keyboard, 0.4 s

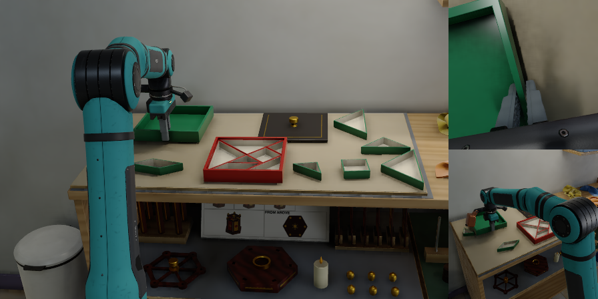R -220 721 1615, 0 100 0, -20 0 -98, 10. Camera 1556, -3 43 90, 100 6 0

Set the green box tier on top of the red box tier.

> r7 x10
